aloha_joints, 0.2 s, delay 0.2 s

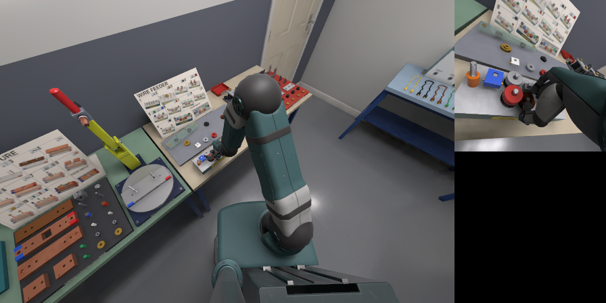R joints -26 37 130 -25 14, 472 224 55, -4 14 -99, 97 26 -1, 13, tips 17 27 106, 17 67 108, 6 43 74. Torso joints 716. Base. Head -2 57. Camera 10 171 804, 54 -1 -84, -3 -100 0
[-0.450, 0.648, 2.269, -0.428, 0.241, 0.14, 0.017, 0.027, 0.106, 0.017, 0.067, 0.108, 0.006, 0.043, 0.074, 0.716, 0.000, 0.000, 0.000, -0.027, 1.000]

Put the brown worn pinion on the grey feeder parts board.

[-0.449, 0.666, 2.265, -0.443, 0.241, 0.12, 0.017, 0.030, 0.106, 0.017, 0.065, 0.108, 0.006, 0.044, 0.074, 0.715, 0.000, 0.000, 0.000, -0.027, 1.000]
